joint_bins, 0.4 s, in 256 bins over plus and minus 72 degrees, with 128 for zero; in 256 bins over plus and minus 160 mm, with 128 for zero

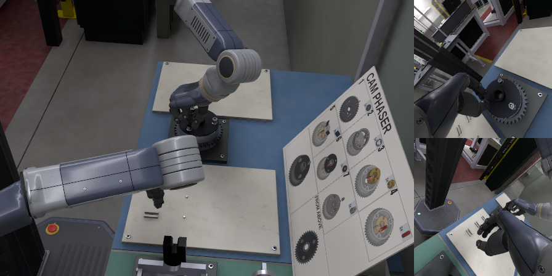R joints 68 68 -92 90 105 -87 -88, 388 -238 114, 0 0 -100, -34 94 0, 10, tips 15 35 125, 23 59 125, 6 60 125, -10 40 66, -21 39 60. L joints -4 74 -94 49 98 -108 -149, 431 21 77, 1 0 -100, 91 -41 1, 3, tips 16 -37 125, 23 -50 124, 7 -59 126, -10 -43 56, -22 -42 51. Torso joints 705. Base. Camera 487 -793 802, -1 73 -69, 100 6 4

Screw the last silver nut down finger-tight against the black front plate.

128 128 128 128 128 128 128 28 128 128 128 128 128 128 128 128 128 128 128 128 128 128 128 128 128 128 128 128 128 128 39 128 130 128 128 120 129 128 127 128 128 129 132 128 130 132 128 128 128 128
